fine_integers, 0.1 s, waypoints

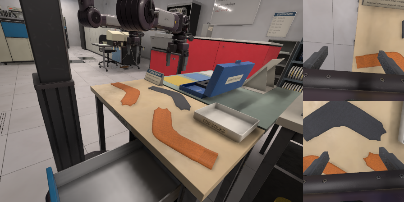R 451 -94 388, 5 -1 -100, -2 -100 0, 110. L 456 361 389, 0 0 -100, 0 -100 0, 110. Base. Camera -154 -623 530, 59 69 -42, 78 -62 8
45117,-9416,38831,31356,-369,731,11000,45634,36098,38936,31404,0,-25,11000,0,0,0

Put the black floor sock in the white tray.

47231,-8479,37401,31203,-740,1601,7000,45651,36107,38933,31409,0,-16,11000,-17,-1,-1
